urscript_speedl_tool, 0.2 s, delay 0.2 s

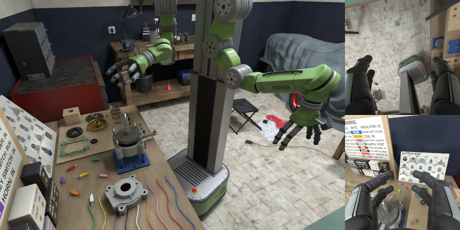R -230 284 744, -74 29 -61, -63 2 78, 44, tips 18 -30 146, 18 30 147, -18 29 146, -18 -29 146. L 471 488 594, 0 100 0, -98 0 -20, 126, tips 18 74 147, 18 -74 147, -18 -74 147, -18 74 147. Base. Camera 645, 0 52 85, 100 1 0

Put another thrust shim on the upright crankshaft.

speedl(in_tool([-0.121, 0.176, 0.059, -0.89, -0.70, 0.51]), a=5) # right
rq_move(165) # right
set_thumb([0.000, 0.000, 0.000]) # right
set_index([0.000, -0.002, -0.005]) # right
set_middle([0.000, 0.000, 0.000]) # right
set_ring([0.000, 0.000, 0.000]) # right
speedl(in_tool([0.000, 0.000, 0.000, 0.00, 0.00, 0.00]), a=5) # left
rq_move(0) # left
set_thumb([0.000, 0.000, 0.000]) # left
set_index([0.000, 0.000, 0.000]) # left
set_middle([0.000, 0.000, 0.000]) # left
set_ring([0.000, 0.000, 0.000]) # left
set_base([0.000, 0.000, 0.00])
